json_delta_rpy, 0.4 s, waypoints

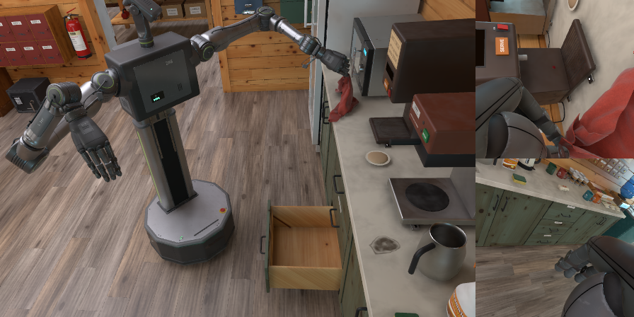R 568 -450 1261, 0 0 -100, 100 0 0, 114, tips 18 -13 147, 25 124 148, 5 125 149, -15 125 145, -33 123 122. L 548 813 1093, 19 75 -64, -97 24 0, 0, tips 20 -47 149, 22 -64 150, 8 -53 74, -12 -51 67, -26 -50 61. Camera 1554 -623 1947, -64 44 -63, 63 77 -10

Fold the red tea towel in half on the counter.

{"right": {"position": {"x": 0.1, "y": 0.5, "z": 0.2}}, "left": {"position": {"x": 5.3, "y": 11.6, "z": 42.3}, "rotation": {"roll": 1.5, "pitch": -0.6, "yaw": 4.0}, "thumb": {"thumb_x": -0.1, "thumb_y": -16.2, "thumb_z": -5.8}, "index": {"index_x": 1.0, "index_y": 17.9, "index_z": -6.8}, "middle": {"middle_x": 0.0, "middle_y": 0.1, "middle_z": 0.2}, "ring": {"ring_x": 0.5, "ring_y": 0.9, "ring_z": 0.7}, "little": {"little_x": 0.7, "little_y": 0.5, "little_z": 0.2}}}
